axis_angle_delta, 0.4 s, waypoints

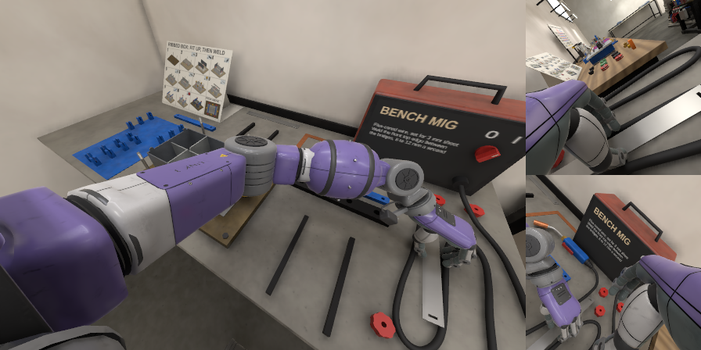R 491 -250 255, -1 0 -100, 96 29 -1, 63, tips 15 7 124, 23 86 126, 6 86 125, -10 40 66. L 501 -209 20, -3 -29 -96, 1 96 -29, 25, tips 15 -27 124, 21 -67 125, 4 -67 125, -12 -68 122. Base. Camera 172 42 433, 60 36 -71, 52 -85 0

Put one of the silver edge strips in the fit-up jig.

right gripper: 6.3; thumb: 0.0 0.0 0.0; index: 0.0 0.0 0.0; middle: 0.0 0.0 0.0; ring: -0.1 0.0 0.0
left position: 0.3 0.0 -0.2; gripper: 2.6; thumb: 0.0 0.0 0.0; index: 0.0 0.0 0.0; middle: 0.0 0.0 0.0; ring: 0.0 0.0 0.0
base: 0.0 0.0 0.0
